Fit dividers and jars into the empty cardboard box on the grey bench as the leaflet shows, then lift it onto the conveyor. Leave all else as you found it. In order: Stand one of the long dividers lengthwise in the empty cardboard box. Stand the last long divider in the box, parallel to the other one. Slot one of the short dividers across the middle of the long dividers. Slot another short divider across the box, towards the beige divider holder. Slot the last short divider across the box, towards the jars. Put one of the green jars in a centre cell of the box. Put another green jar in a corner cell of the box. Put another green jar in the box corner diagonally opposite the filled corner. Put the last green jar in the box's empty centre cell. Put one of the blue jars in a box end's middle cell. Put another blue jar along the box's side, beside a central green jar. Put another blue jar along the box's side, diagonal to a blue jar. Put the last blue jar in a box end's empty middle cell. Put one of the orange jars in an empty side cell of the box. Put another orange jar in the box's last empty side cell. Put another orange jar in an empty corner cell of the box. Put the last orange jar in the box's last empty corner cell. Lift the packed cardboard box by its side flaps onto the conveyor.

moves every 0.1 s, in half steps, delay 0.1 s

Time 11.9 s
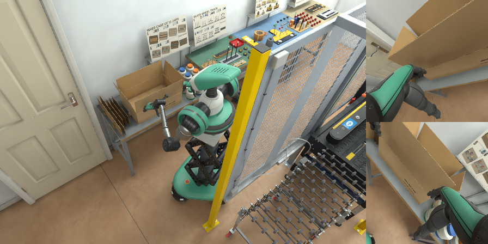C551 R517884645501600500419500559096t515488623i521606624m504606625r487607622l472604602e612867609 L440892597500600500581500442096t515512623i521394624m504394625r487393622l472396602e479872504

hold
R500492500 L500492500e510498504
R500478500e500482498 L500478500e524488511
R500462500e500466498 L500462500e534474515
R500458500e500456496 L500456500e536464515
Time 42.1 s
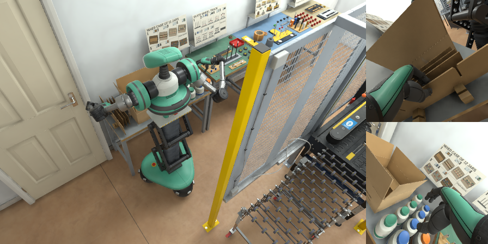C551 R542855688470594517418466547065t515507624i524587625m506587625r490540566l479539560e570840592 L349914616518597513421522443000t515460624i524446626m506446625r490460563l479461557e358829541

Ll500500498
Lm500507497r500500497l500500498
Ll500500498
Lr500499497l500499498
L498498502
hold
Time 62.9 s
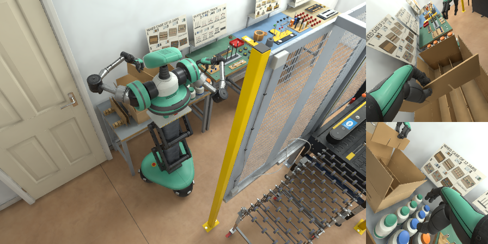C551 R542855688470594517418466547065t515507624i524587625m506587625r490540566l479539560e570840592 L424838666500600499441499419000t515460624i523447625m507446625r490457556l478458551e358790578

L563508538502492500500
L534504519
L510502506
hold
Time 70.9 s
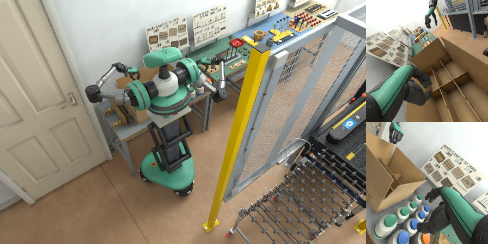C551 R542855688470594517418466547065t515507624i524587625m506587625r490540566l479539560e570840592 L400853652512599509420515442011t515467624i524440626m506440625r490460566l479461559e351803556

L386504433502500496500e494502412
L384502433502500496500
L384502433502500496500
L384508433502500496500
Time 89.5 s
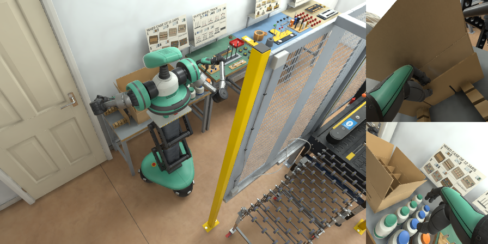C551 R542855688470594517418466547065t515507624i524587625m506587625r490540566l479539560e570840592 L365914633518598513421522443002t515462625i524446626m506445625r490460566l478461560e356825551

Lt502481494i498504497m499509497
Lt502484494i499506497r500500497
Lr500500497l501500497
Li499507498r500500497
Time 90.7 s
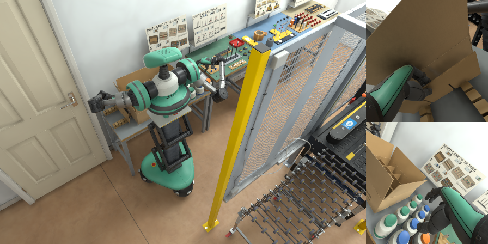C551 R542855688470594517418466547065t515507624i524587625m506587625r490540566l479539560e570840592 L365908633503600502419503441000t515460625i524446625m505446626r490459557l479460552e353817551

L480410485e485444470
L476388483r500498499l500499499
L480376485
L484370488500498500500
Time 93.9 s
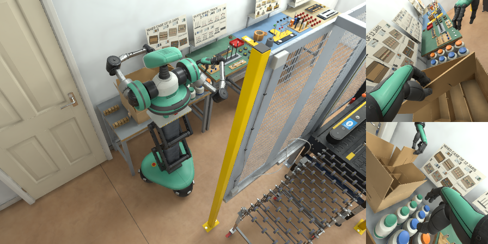C551 R542855688470594517418466547065t515507624i524587625m506587625r490540566l479539560e570840592 L453838686500600500443500418000t515460625i524446625m506447625r490457556l478458551e383778605

hold
L500528498502500498500
L500560496504502496500
L500586496504506494500
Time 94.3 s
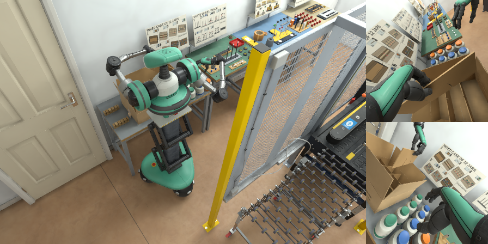C551 R542855688470594517418466547065t515507624i524587625m506587625r490540566l479539560e570840592 L453846686501600502442503418000t515460625i524446625m506447625r490457556l478458551e382781605

L500596498504508496500e496548508
L500600498504510498500e502552510
L502596498502514498500e506552510
L500596498500516500500
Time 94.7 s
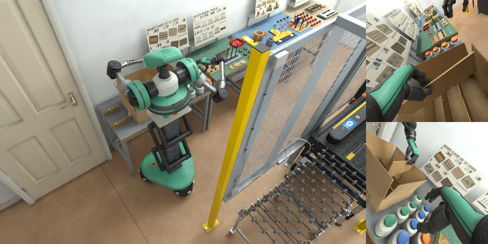C551 R542855688470594517418466547065t515507624i524587625m506587625r490540566l479539560e570840592 L453867686503600503435505424000t515460625i524446625m506447625r490457556l478458551e382792607

L500590500500514500500
L500580500502512500500
L500564500502510500500
L498536500500506500500
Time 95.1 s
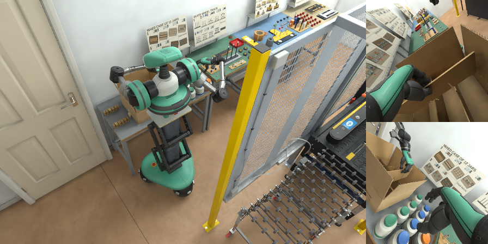C551 R542855688470594517418466547065t515507624i524587625m506587625r490540566l479539560e570840592 L453882686503600503430504429000t515460625i524446625m506447625r490457556l478458551e384804608

hold
L500498500
hold
L500500500502502500500
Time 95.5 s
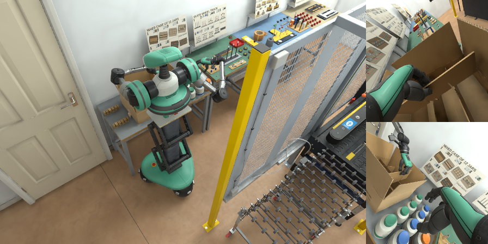C551 R542855688470594517418466547065t515507624i524587625m506587625r490540566l479539560e570840592 L453883686503600503429504430000t515460625i524446625m506447625r490457556l478458551e384806608

L500502500500514500500
L500506500500526500500
L500508500500530498500t501485494m500509495
L500510500500528498500
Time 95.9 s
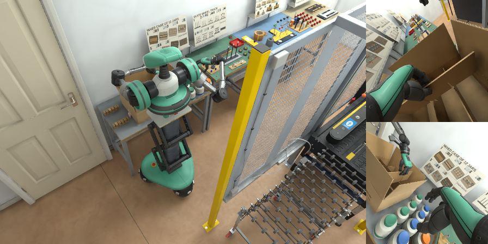C551 R542855688470594517418466547065t515507624i524587625m506587625r490540566l479539560e570840592 L453884686504600503420505441000t515460625i524446625m506447625r490457556l478458551e385811607

L500516500500518500500
L500526500
L500534500e510516502
L500540500e512518502
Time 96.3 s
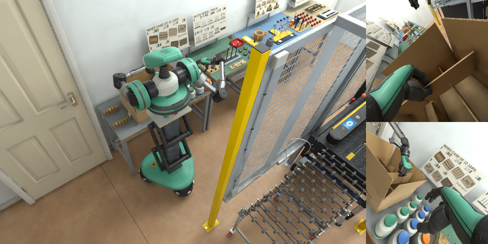C551 R542855688470594517418466547065t515507624i524587625m506587625r490540566l479539560e570840592 L453889686504600502415505447000t515460625i524446625m507447625r490457556l478458551e387816607

L500544500e514524500
L500544500e514526498
L500528500
hold
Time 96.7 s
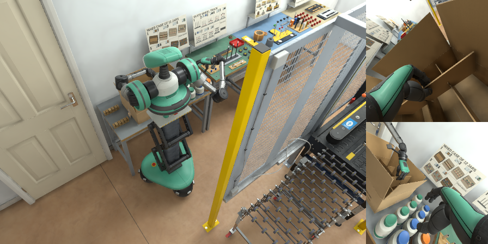C551 R542855688470594517418466547065t515507624i524587625m506587625r490540566l479539560e570840592 L453898686504600502415505447000t515460625i524446625m507447625r490457556l478458551e390821607

hold
L500500498
hold
L498510502498502500500
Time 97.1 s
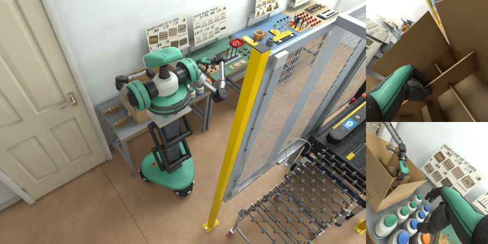C551 R542855688470594517418466547065t515507624i524587625m506587625r490540566l479539560e570840592 L453898686504600502415505447000t515460625i524446625m507447625r490457556l478458551e390821607

L498518504496502500500
L500526502
L500530500e516532494
L500538500e520542489
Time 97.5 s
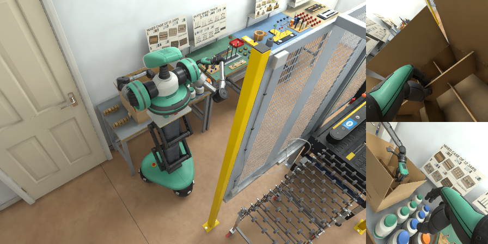C551 R542855688470594517418466547065t515507624i524587625m506587625r490540566l479539560e570840592 L453903686504600500415504448000t515460625i524446625m507447625r490457556l478458551e393825607

L500544500e524546489
L500544498e526542489
L500540500e526536491
L500530500
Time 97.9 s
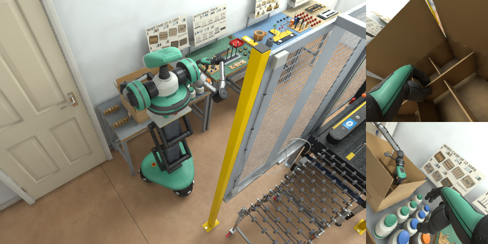C551 R542855688470594517418466547065t515507624i524587625m506587625r490540566l479539560e570840592 L453913686504600500415504448000t515460625i524446625m507447625r490457556l478458551e399834604

L500522500
L500510500
hold
hold
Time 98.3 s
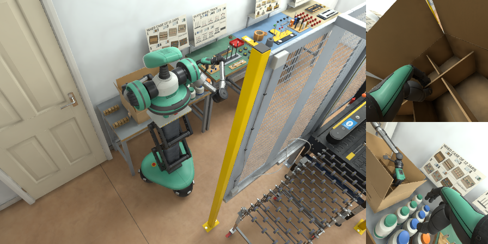C551 R542855688470594517418466547065t515507624i524587625m506587625r490540566l479539560e570840592 L453915686504600501415504448000t515460625i524446625m507447625r490457556l478458551e400836604

hold
Lt500489496i499504498m499506497
Lt500496499i500501499m499502499
Lt500501500i500499500m500499500
Lt500501500i500499500m500499500
Lt500502500i500498500m501498500
Lt500502500i500497500m500498500
L500500500500502500500t500506500i500494501m500494500r500501501l500501501
Lt500507499i500494500m500493500r500501502
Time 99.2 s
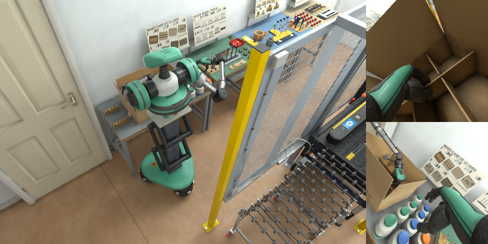C551 R542855688470594517418466547065t515507624i524587625m506587625r490540566l479539560e570840592 L453915686504600500414504448007t515464625i524441625m507443625r490457556l478458551e400836604

L502500500500500500500t500505499i500496500m499494500r500502506l501502505
Lr500501504l501501503
L500496500l501501506
L498476500r500502503
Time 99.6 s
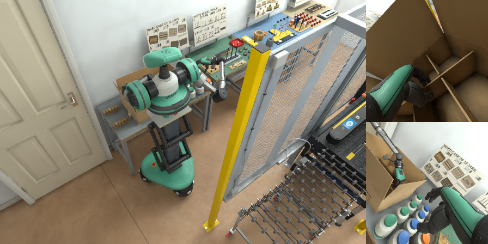C551 R542855688470594517418466547065t515507624i524587625m506587625r490540566l479539560e570840592 L453915686504600500414504448016t515469624i524438625m506437625r490459561l479460555e401836604

L498456500r500502503l500501504
L500438500r500501503l500500502
L500428498l500500501
L500406500r500499501
